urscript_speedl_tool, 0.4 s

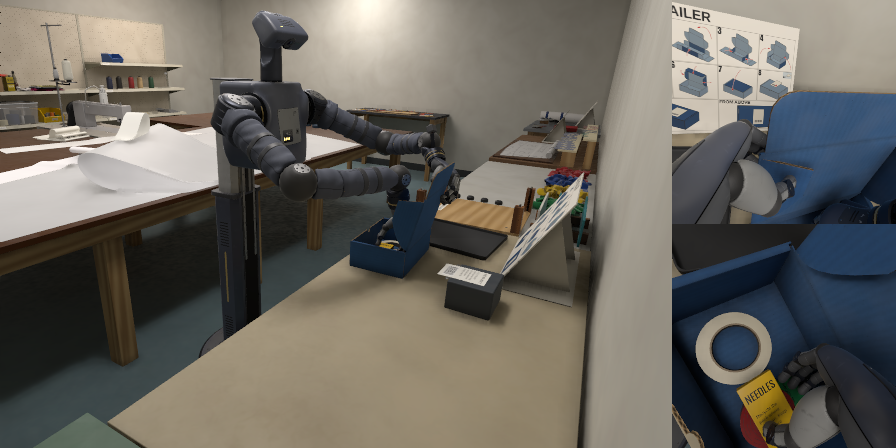R 174 506 1218, -52 85 2, 85 52 -4, 48, tips 15 16 124, 21 78 125, 4 79 126, -12 78 121, -28 80 109. L 322 350 1263, -42 66 -62, -88 -13 46, 4, tips 16 -41 121, 20 -60 124, 5 -59 124, -13 -64 121, -27 -61 109. Base. Camera 1347, 1 34 94, 100 -3 0

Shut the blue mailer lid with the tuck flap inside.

speedl(in_tool([0.000, -0.025, -0.037, 0.00, 0.00, 0.00]), a=5) # right
rq_move(91) # right
set_thumb([0.000, 0.000, 0.000]) # right
set_index([-0.003, -0.005, 0.004]) # right
set_middle([0.000, -0.003, -0.002]) # right
set_ring([0.000, 0.000, 0.000]) # right
set_little([0.000, 0.000, 0.000]) # right
speedl(in_tool([0.001, 0.001, 0.002, 0.00, 0.00, 0.00]), a=5) # left
rq_move(255) # left
set_thumb([-0.001, -0.016, -0.007]) # left
set_index([0.002, 0.013, -0.004]) # left
set_middle([0.001, 0.008, -0.002]) # left
set_ring([0.000, 0.009, 0.000]) # left
set_little([0.000, 0.005, 0.000]) # left
set_base([0.000, 0.000, 0.000])
